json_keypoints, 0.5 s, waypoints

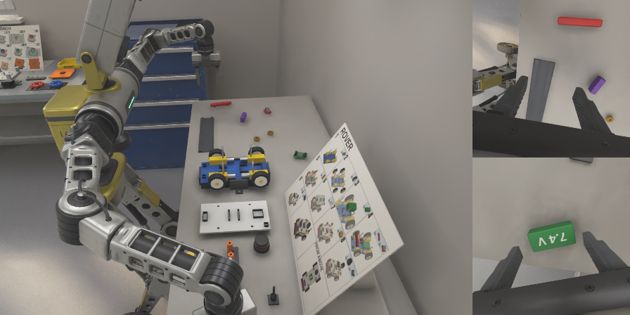R 392 -631 47, 0 1 -100, 92 40 0, 88. L 333 369 171, 0 -3 -100, 100 -1 0, 66. Base. Camera 419 -968 753, 1 81 -59, 100 -4 -3
{"right": {"points": [391.9, -631.4, 166.8, 342.8, -652.1, 46.6, 441.5, -609.2, 47.1]}, "left": {"points": [332.6, 372.2, 290.5, 375.5, 368.4, 170.5, 289.8, 369.6, 170.5]}, "base": [0.0, 0.0, 0.000]}

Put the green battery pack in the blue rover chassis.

{"right": {"points": [392.8, -627.9, 158.2, 343.2, -649.8, 38.4, 441.6, -606.1, 38.1]}, "left": {"points": [332.3, 372.2, 290.5, 375.1, 368.8, 170.5, 289.4, 369.9, 170.5]}, "base": [0.0, -0.1, 0.000]}
